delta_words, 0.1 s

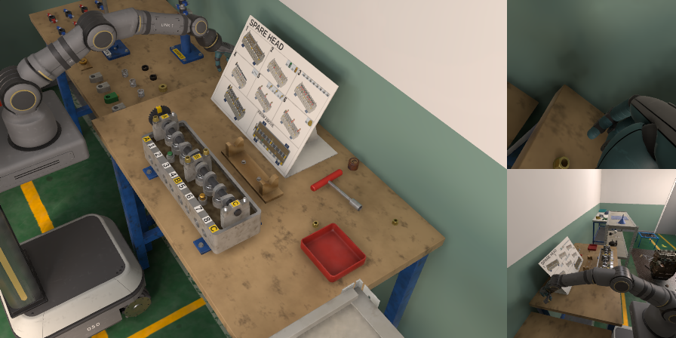R -68 1053 1507, 1 100 3, 94 -1 33, 30, tips 13 10 104, 13 69 105, 5 37 62. Base. Camera 1101, 1 72 70, 100 -2 0

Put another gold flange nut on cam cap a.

R right 1 down 2 tipnear 2 ccw 1 open 1t500500500i500500500m500500499 B500500500
